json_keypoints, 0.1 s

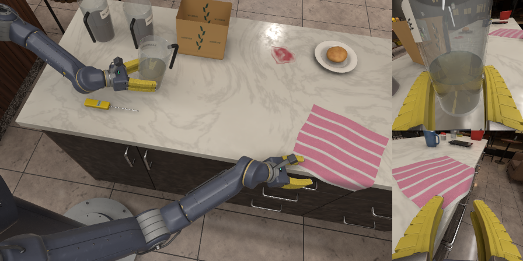R 840 -519 22, 77 -49 -40, -54 -84 -1, 61. L 678 128 84, 90 -36 -24, -37 -93 0, 98. Camera 347 -480 922, 32 33 -89, 75 -66 2
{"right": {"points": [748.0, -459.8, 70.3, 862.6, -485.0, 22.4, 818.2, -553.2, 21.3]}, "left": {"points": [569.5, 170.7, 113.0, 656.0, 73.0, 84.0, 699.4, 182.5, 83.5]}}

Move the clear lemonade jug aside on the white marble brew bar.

{"right": {"points": [747.4, -459.2, 67.0, 861.2, -485.0, 18.0, 817.4, -552.5, 17.8]}, "left": {"points": [548.5, 211.0, 114.3, 640.0, 121.2, 85.0, 676.2, 222.5, 85.2]}}
